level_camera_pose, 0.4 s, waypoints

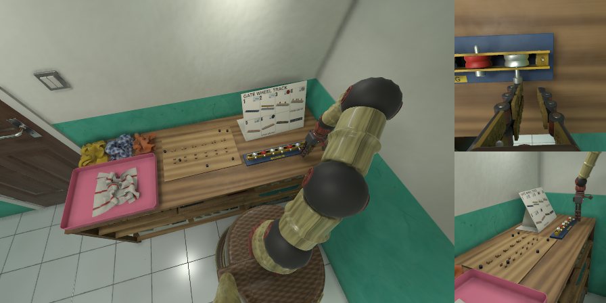R 466 884 532, 0 100 -1, 97 0 25, 23. Base. Camera 932, 0 85 52, 100 0 0
R617721383500600499597500525023 B500500500

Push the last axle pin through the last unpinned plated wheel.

R616720385
